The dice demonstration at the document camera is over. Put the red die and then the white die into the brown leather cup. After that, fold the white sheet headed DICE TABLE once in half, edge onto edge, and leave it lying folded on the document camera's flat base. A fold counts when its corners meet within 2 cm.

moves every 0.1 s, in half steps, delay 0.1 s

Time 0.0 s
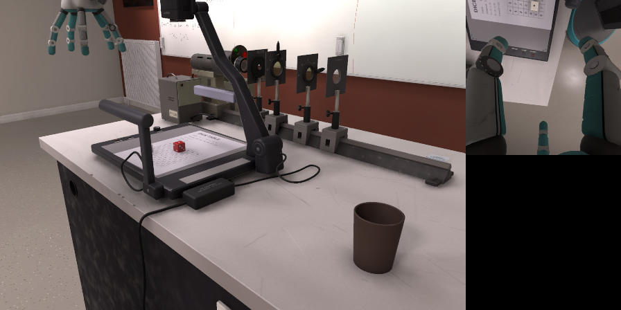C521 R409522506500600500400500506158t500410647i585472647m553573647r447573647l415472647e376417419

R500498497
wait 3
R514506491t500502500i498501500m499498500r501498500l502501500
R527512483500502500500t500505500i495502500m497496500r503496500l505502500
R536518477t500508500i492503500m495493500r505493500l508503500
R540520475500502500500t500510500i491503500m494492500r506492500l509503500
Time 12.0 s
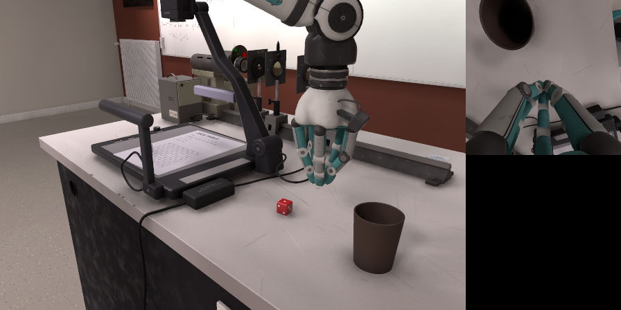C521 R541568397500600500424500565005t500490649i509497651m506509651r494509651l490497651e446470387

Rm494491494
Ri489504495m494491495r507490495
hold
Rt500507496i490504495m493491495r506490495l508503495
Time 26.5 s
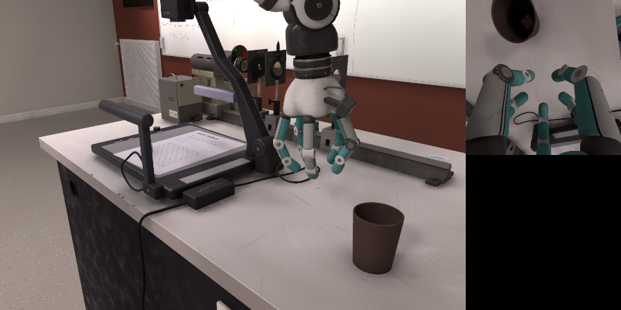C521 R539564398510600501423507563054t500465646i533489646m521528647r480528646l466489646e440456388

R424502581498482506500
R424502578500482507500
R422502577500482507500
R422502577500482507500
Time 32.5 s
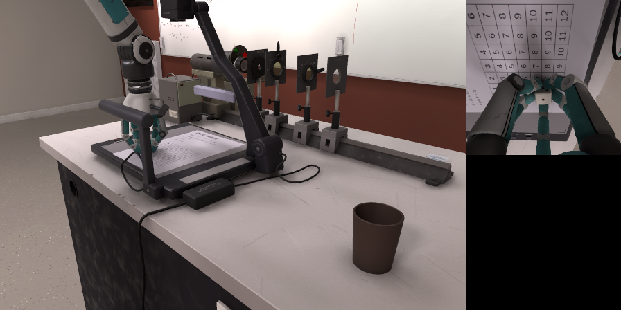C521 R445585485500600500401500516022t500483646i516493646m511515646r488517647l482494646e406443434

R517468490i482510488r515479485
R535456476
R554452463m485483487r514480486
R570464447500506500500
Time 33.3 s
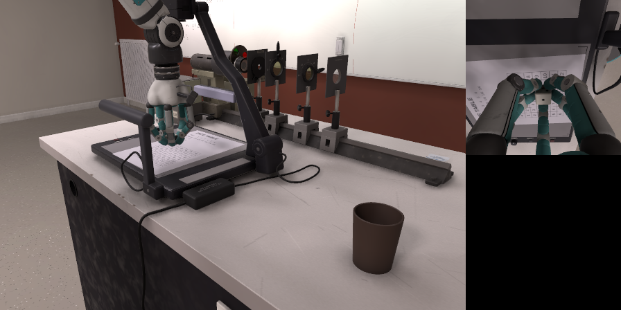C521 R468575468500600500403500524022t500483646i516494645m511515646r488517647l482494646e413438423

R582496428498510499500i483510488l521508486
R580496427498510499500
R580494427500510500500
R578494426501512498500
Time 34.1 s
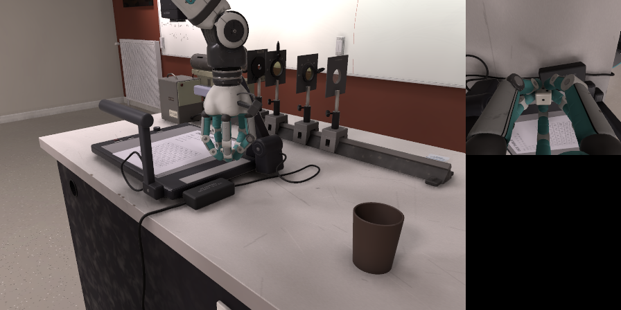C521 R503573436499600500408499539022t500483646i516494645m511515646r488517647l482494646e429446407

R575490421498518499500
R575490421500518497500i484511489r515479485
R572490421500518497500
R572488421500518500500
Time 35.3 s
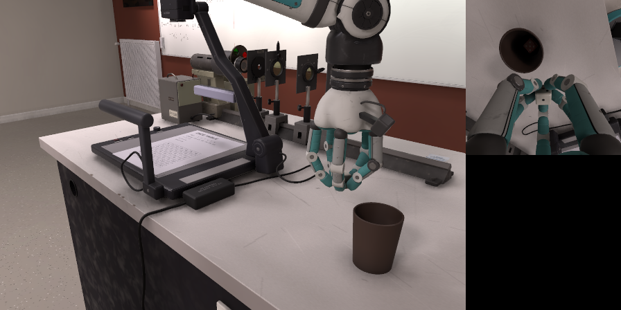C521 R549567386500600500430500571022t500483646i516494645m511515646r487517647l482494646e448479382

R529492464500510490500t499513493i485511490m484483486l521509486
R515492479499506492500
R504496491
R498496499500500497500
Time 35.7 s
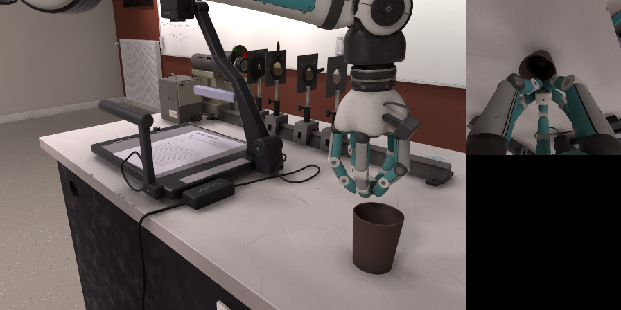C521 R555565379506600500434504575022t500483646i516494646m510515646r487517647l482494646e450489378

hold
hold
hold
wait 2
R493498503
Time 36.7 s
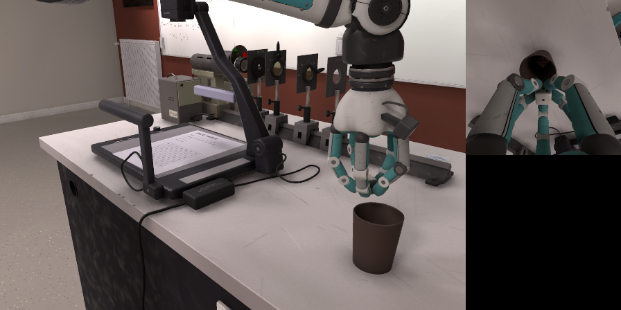C521 R555565380507600500434505575022t500483646i516494646m510515646r487517647l482494646e449486378

hold
R504506495501500496500
R513514489500500493500
R515522486501500491500
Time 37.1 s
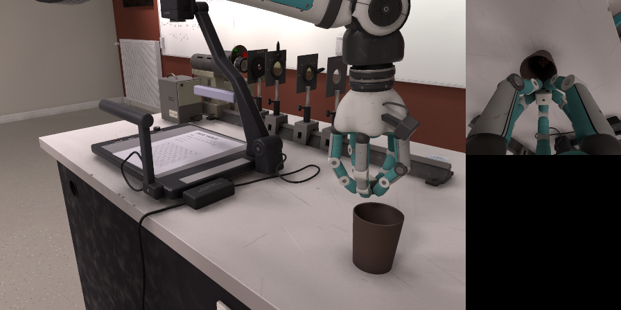C521 R555566379508600500434505575022t500483646i516495646m511516646r488517647l482495646e449487378

R513528489500500490500
R507528493
R501522498499500494500t499509496i488507493m487486490r513482488l517508489
R498512499500500497500t500504498i496504497m495494496r505493496l507503496
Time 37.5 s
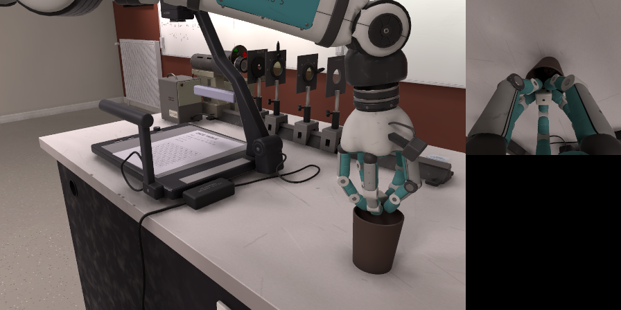C521 R559572377514599500434509575022t500483646i516495646m511516646r488517647l482495646e450491377

Rt500499500i501500500m500501500r500500501l499500500
Rr500501500
Rm500501500
Rt500499500i501500500r500500499l500500499
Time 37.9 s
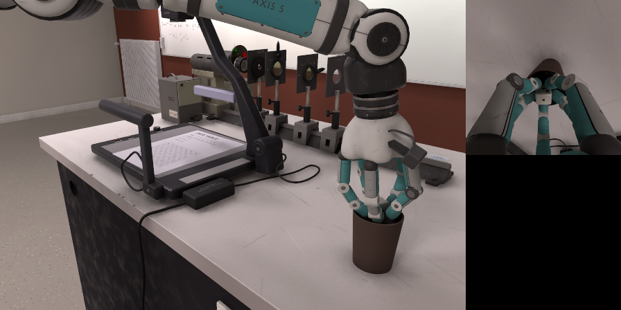C521 R559574376515599500435510575026t500481646i517494646m512517647r486519648l480494646e450491377

Rt500497499i503500499m501501499r499501499l498499499
Rm501501499
Rt500498500i502500500m501502499r499501499
Rm501501500l500500501
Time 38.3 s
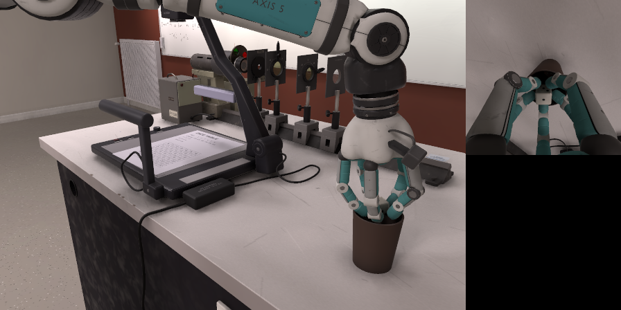C521 R559574376515599500435510575029t500479645i519494645m512518646r486520647l479494645e450491377

Rl501500500
Rt500501500
Rr500500501
R493490503
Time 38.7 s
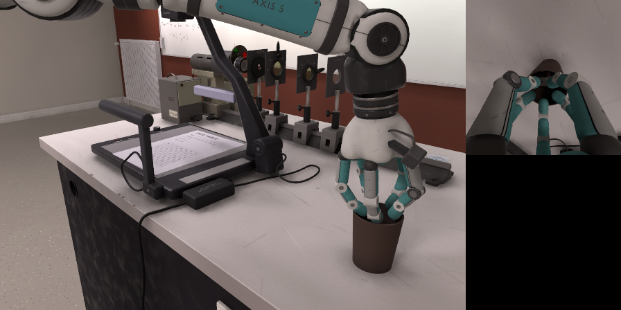C521 R559574376515599500435510575031t500478646i520493646m513519646r486520646l479494646e450491377

R492474504
R486458512t500496500i503499500m502503500r498503500l497499500
R473450527t500492501i507497501m504505501r496505500l493498501
R457454546t500488501i511496501m506508500r494507500l489496501
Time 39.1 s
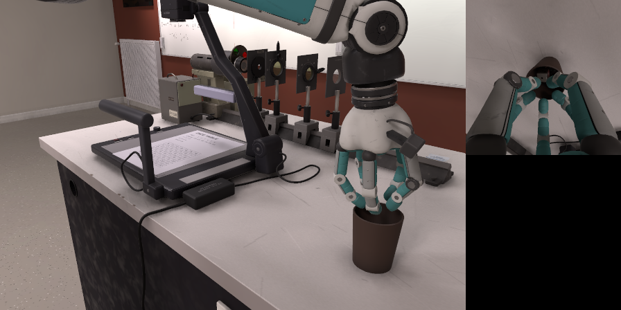C521 R558569378515599500435510575031t500478646i521493646m514519646r485521647l479493645e449484378

R442472559t500488501i512496501m507509500r494509500l488496501
R435492566t500488500i512496500m507510500r493509500l488496501
R432500570t500488500i512496500m507510500r493510499l488496500
R432502570t500488500i512496500m507510500r493510500l488496500
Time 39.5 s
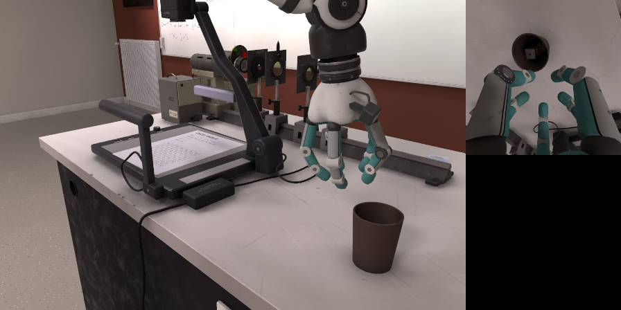C521 R547563390515599500435510575056t500464647i533489647m521529647r478530647l466489647e443462383

R434500571t500489500i512496500m507509500r493510500l488496500
R434500571t500489500i512497500m507509500r493510500l489496500
R434500571t500489500i511497500m507509500r493509500l489496500
R434500568t500489500i511497500m507510500r493509500l489496500
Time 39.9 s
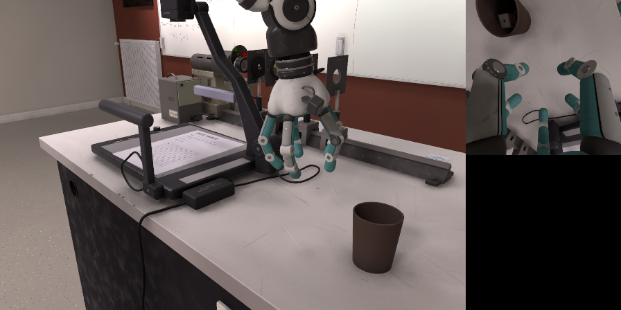C521 R533564405515599500435510575085t500450647i547484647m529540647r470541647l453485647e437450390

R434502568t500489500i511496500m507510500r493509500l488496500
R434502571t500489500i511496500m507510500r493510500l488496500
R434502571t500489500i512496500m507510500r493510500l489496500
R435504569t500491500m506507500l491497500
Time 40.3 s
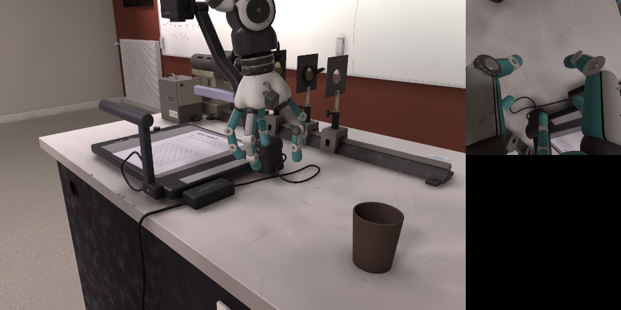C521 R520565421515599500435510575113t500436647i560480647m537552647r462552647l439480647e430443398

R435504569502502501500
R437504570502504504500
R436506572501506506500
R437506570501510506500
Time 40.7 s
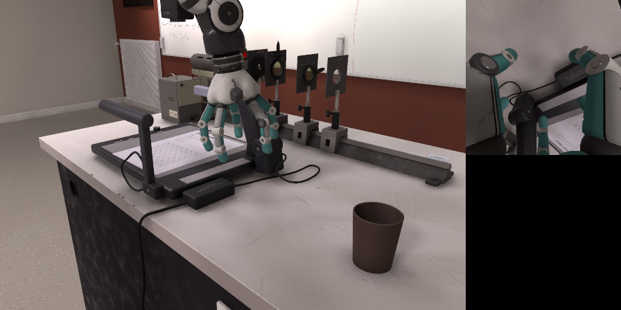C521 R506566436514599500436509576130t500427647i569478647m543558647r457559647l431477647e425439405

R437506570501510506500
R438506572503510507500
R438508572503512507500
R438508572501512506500
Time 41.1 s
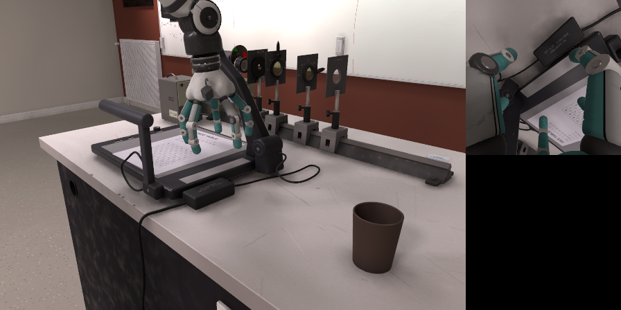C521 R493568452510599499441506581130t500427647i569478647m543558647r457559647l430477647e420439413

R438508572501510506500
R438510572503510507500
R438510569503510507500
R438510569501510508500m500501500
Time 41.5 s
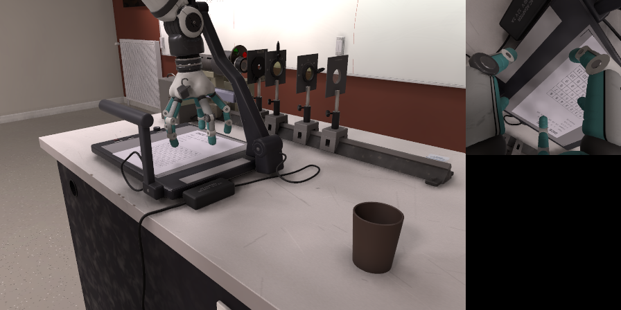C521 R480570468506600499448504586130t500427647i569478647m543558647r457559647l430477647e416440421

R442508567501510506500
R451506558501510506500
R461504541502506504500
R477502525503504502500
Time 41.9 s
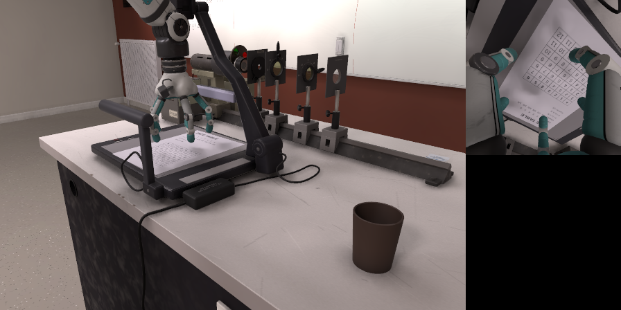C521 R469572482502600499454502589130t500427647i569478647m543559647r457559647l430477647e412443429

R489500509502502501500
hold
R498498499
hold
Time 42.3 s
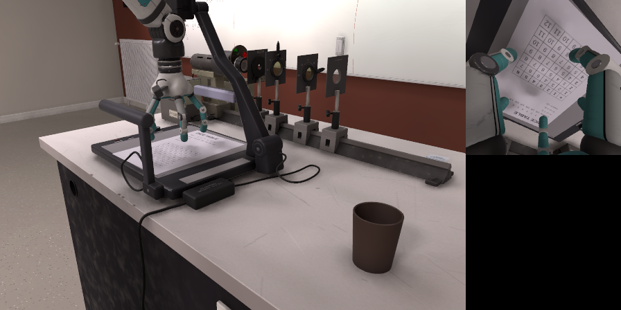C521 R465573487500600500457500590130t500427647i569478647m543559647r457559647l430477647e411444430

hold
hold
R501498496
hold
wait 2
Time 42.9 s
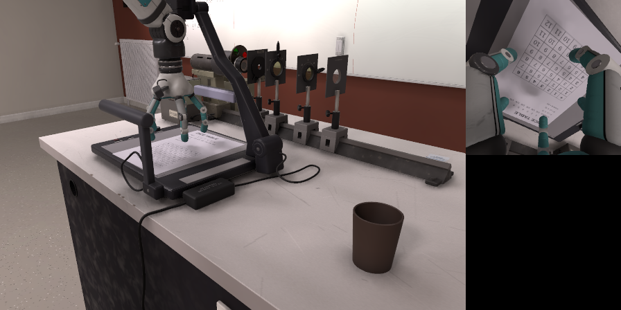C521 R465573487500600500457500590130t500427647i569478647m543559647r457559647l430477647e412444430

R494514501
R491530506500498500500
R489538509
R490536510500498500500
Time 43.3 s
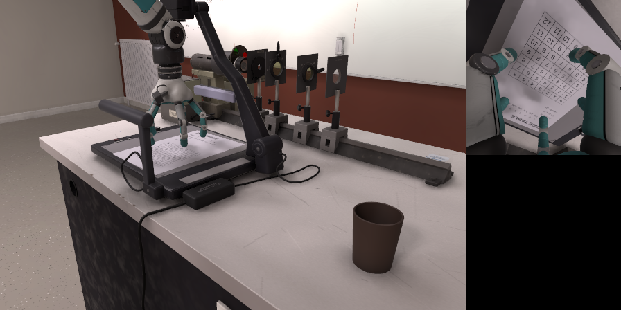C521 R464578488500600500456500590130t500427647i569478647m543559647r457559647l430477647e412446432

R494530505
R496524502
R497520500
R498516499
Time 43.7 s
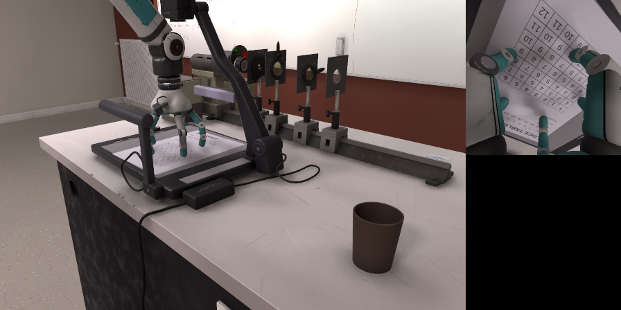C521 R463585489500600500455500589130t500427647i569478647m543559647r457559647l430477647e413451434

R498508499
R498506496
hold
Ri501500500
hold
R497506498500506500500
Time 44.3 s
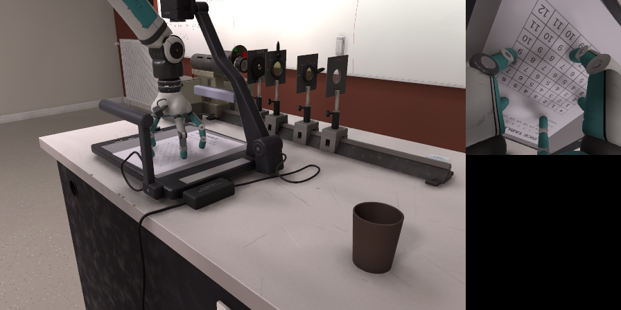C521 R463586489500600500455500589130t500427647i569478647m543559647r457559647l430477647e414452435

R494504498500512500500m500500499r500500499l500501499
R491504499500522500500
R490504497500530500500
R488502496500534500500i501501500r499500500
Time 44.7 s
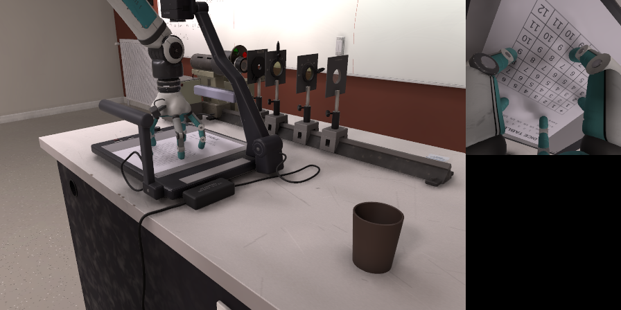C521 R462586489500600500463500593130t500427647i569477647m543559646r458559646l430478646e413452435

R488502496501536498500m500500501
R487502498501538498500
R487502498500540500500l500500501
R488502499500540500500
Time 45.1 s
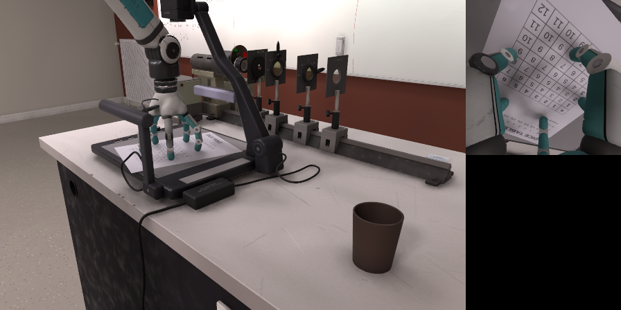C521 R460586489500600500489500599131t500427647i570477646m544559647r457559646l430478646e412451435

R490500497500538500500m499500500
R490500497500538500500
R492500497500540500500i499500500l502499500
R492500497500540500500
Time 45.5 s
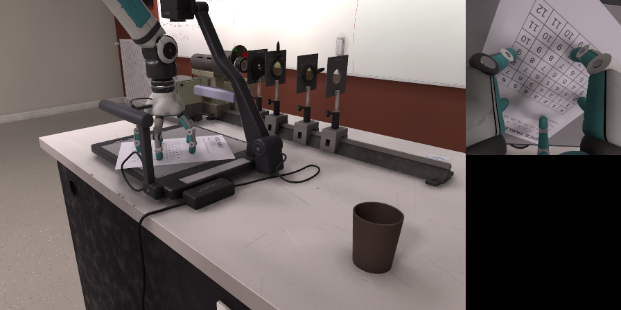C521 R459586490500600500517500599130t500427647i570477646m543559647r457559646l429478646e412450435

R492500497500538500500m500501500l502498500
R495500496500538500500
R498500496500538500500
R499500494500540500500
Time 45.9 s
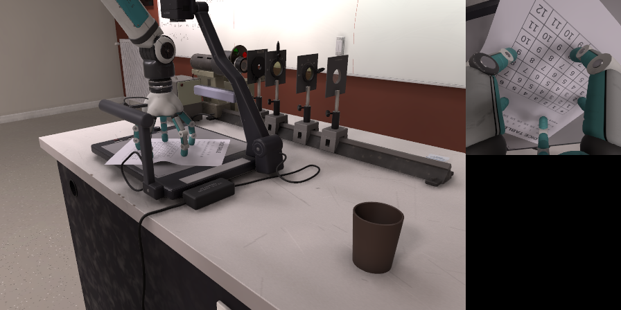C521 R457586490500600500541500591130t500427647i570477646m543559647r457559646l431477646e411450435

R500500493500540500500l501500501
R503500490500538500500
R504500488500538500500
R506500485500540500500
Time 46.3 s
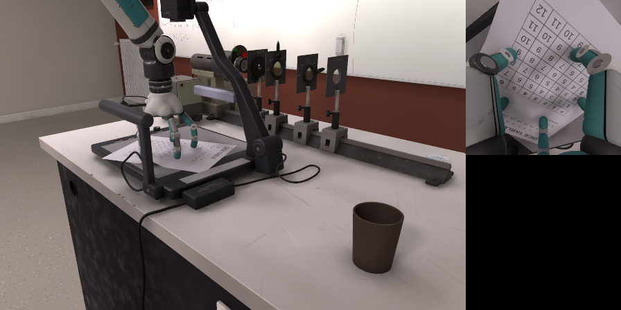C521 R458586489500600500565500576131t500427647i570477646m543559647r457559646l431477647e411449435

R511500481500540500500
R515500476500538500500
R518502471502534501500
R527502463502524501500
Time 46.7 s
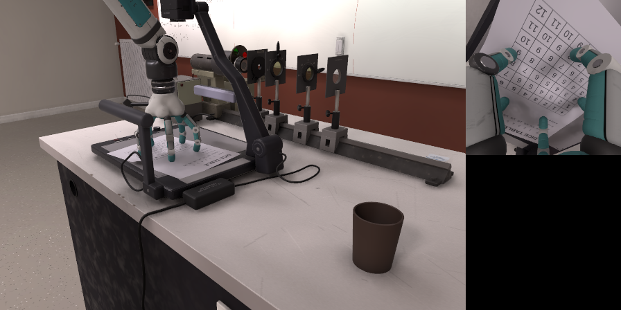C521 R460586485500600500586500551131t500427647i570477646m543559647r457559646l431477647e412449433

R537502453500514500500
R544502446l499500500
R545502444
R547502442l498501499
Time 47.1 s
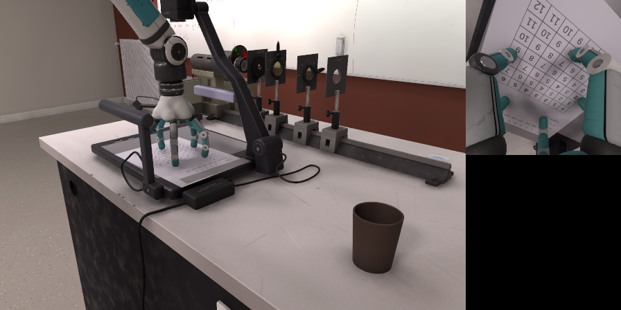C521 R468586476500600500592500540131t500427647i570477646m543559647r457559646l432477647e417448429

R545500444
R538500454
R526500467m499499500
R511500481
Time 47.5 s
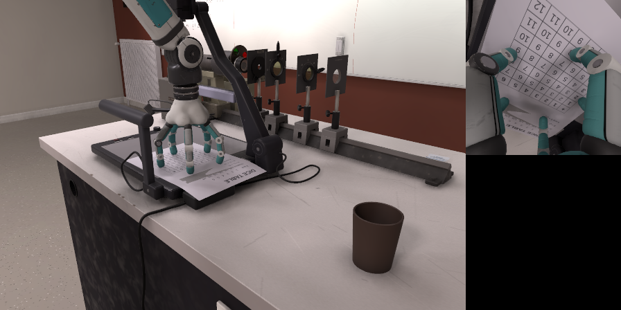C521 R477586466500600500592500540131t500427647i570477646m543559647r457559646l431478646e422449423

hold
hold
hold
R498484499t500504499i496501500m497497500r503496500l504501500
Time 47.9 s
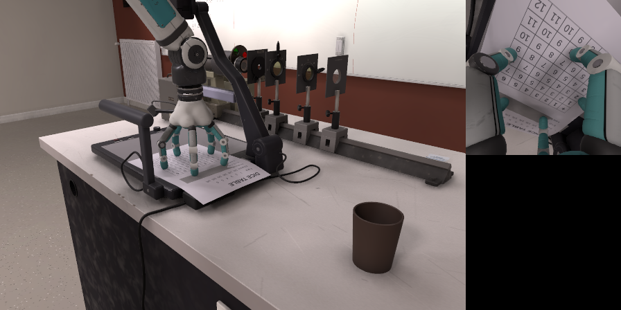C521 R479586464500600500592500540131t500426647i570477646m543559646r457559646l430478646e423449422

R501470496500502500500t500507499i493502500m495494500r505493500l508502500
R513462482505502504500t500510500i490503500m494492500r506491500l510503500
R525462466509500509500t500509500i489504500m494491500r507491500l511504500
R541474450512498511500t500507500i489504500m494491500r507491500l511504500
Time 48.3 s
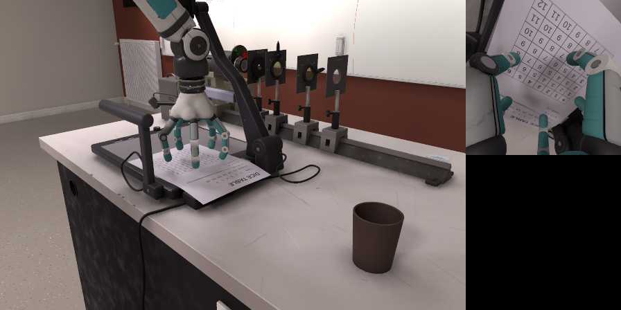C521 R481580461498600502592501539114t500435646i562480646m538553646r462552646l439480646e422446420

R552488441515500513500t500505500i495502500m497496500r503495500l506502500
R555496434518500516500t500505500i495502500m497496500r503496500l505502500
R555496434518500516500t500506500i496501500m497496500r502497500l504501500
R553498437520500517500t500501500i493502500m495494500r505494500l507502500
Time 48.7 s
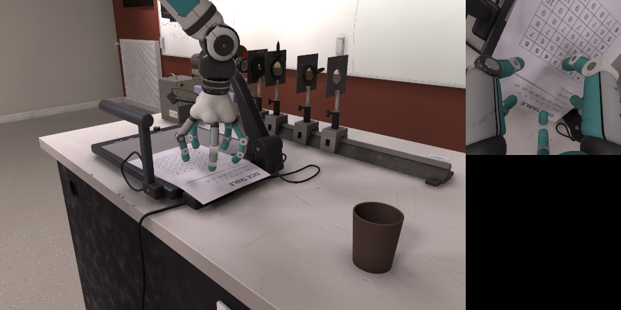C521 R492578449487598514591506540098t500442646i554483646m533546646r467545646l447483646e429447410

R551504440522500518500t500507500i483505498m490486498r510486498l516505498
R543520447524500522500t500502500i499500500m500499500r500500501l500500501
R536536457524500522500r497503501l496499501
R524542470523500519500
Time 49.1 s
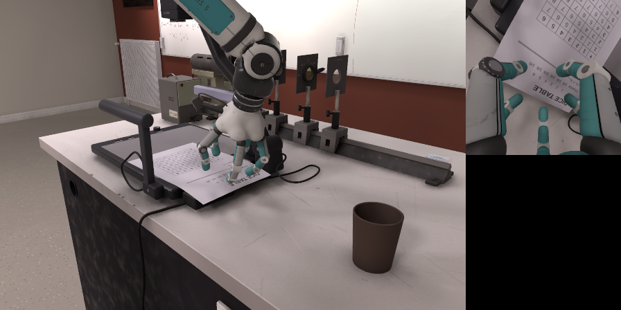C521 R502580437473591530590513542083t500447646i545485646m528538646r472538646l455485646e439458399

R514540481520500517500r498503500
R507530487515500513500
R503520492511502508500t500501500m500501500
R500508497
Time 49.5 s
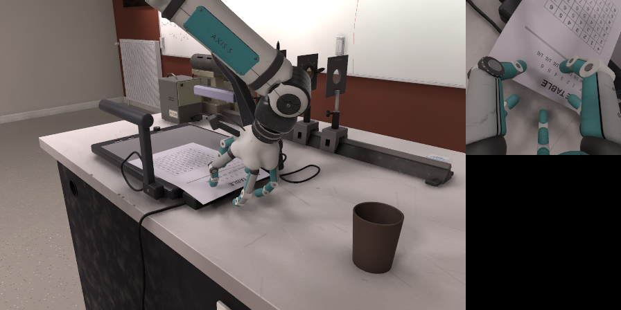C521 R505588434463583542588518544090t500446646i550484646m531542646r469543647l450484647e446475393

R498502499502500501500
hold
hold
hold
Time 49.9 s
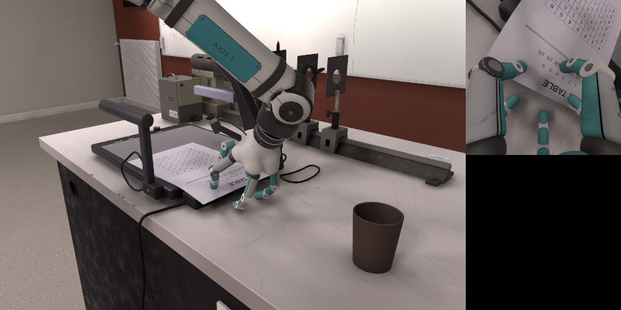C521 R505589434462582543588518544090t500447646i550484646m531543646r469543647l450484647e447479392

hold
hold
R499496502
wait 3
R491498509500498500500
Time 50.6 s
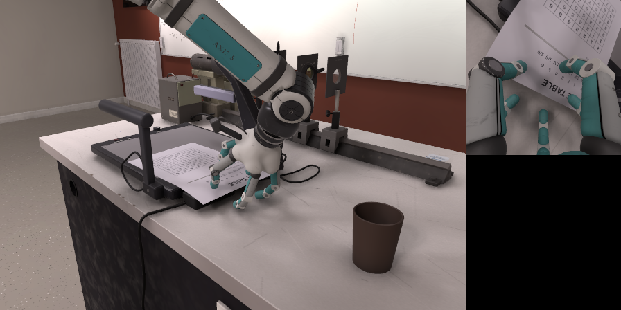C521 R505589434462582543588518544090t500447646i550484646m531543646r469543647l450484647e447478392

R484500518500496500500
R480500525500494500500
R478498526500494500500
R478494524500496500500
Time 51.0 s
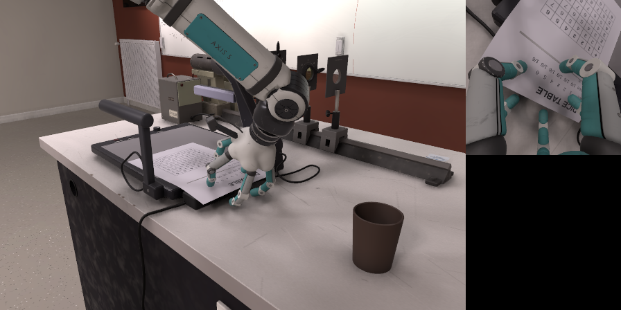C521 R503589437461582542587518547090t500447646i550484646m531543646r469543647l450484647e446478395

R480488520500496500500
R484480515
R490476510t500501500i499501500m499499500r501499500l502500500
R493482503t500502500i497501500m498497500r502497499l503501499
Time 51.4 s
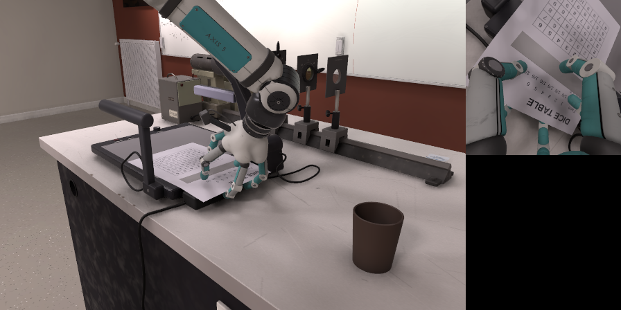C521 R499586442459582541585518549090t500447646i550484646m531543646r469543647l450484647e445474397

R498488499t500506499i491503499m495492499r506492498l509503498
R500492497t500502500i498501500m499498500r501498500l502501500
R500494497t500504500i497501500m498497500r502497500
R500494497t500501500i498500500l502500500
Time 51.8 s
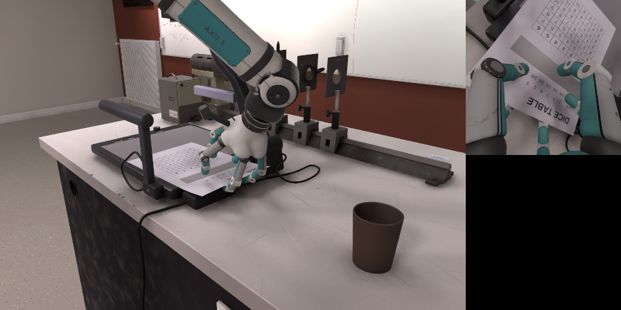C521 R499584442459582541585518549080t500451646i545486646m528538646r472538646l454486646e444472398

R500494497t500506500i491503499m494493499r505493499l509503499
R500494497t500500501i500500501m500500501r500500501l501500500
R500494497t500503501i499501501m499498501r501498501l499500501
R501492496t500504501i498501501m498498501r502498501l497499501
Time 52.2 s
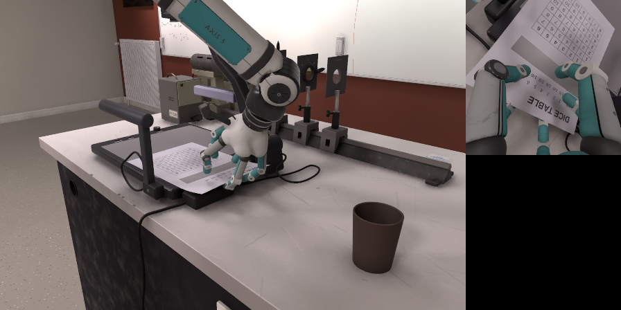C521 R499583442459582541585518549073t500454647i541487646m526535646r474535646l458486646e444472397

Rt500505500i495502500m497496500r503496500
R500494497t500506500i495501500m497495500r503496500
R500494497t500504499i495501499m497495499r503496499l506502499
R501492498t500510497i488504496m492490496r507490496l515505496
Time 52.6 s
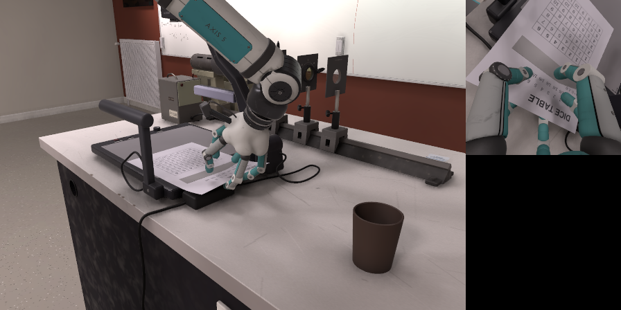C521 R500582442459582541585518549063t500460647i537488647m523531647r477532647l456486647e444471397

R501492498t500503500i498501500m498498500r501498500l503501500
R500494497t500503501i497501501m498498501r502498501l501500501
R500494497t500502501i499500502m500499502r501500502l501500502
R500494497t500504501i497501501m498497501r502497501l507502501
